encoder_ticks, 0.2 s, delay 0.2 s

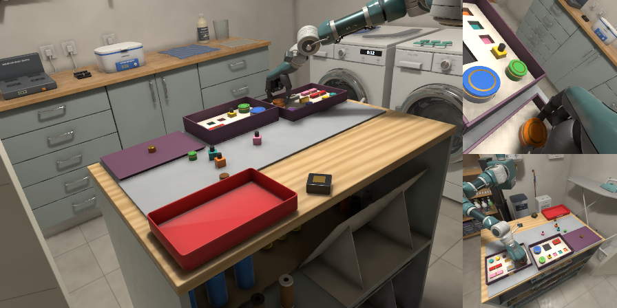R joints 97 111 -116 91 -112 37 -150, 324 -667 50, 0 0 -100, 79 -62 0, 24, tips 16 20 124, 15 73 125, 6 45 63, -10 42 56, -22 42 51. Torso joints 726. Base. Camera 514 498 449, 0 -89 -45, -99 6 -10
3155,3314,728,3078,772,2467,343,24,16,20,124,15,73,125,6,45,63,-10,42,56,-22,42,51,726,0,0,2048

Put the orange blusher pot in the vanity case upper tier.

3158,3322,719,3062,828,2432,304,9,17,30,123,16,63,124,6,45,63,-10,42,56,-21,42,51,726,0,0,2048
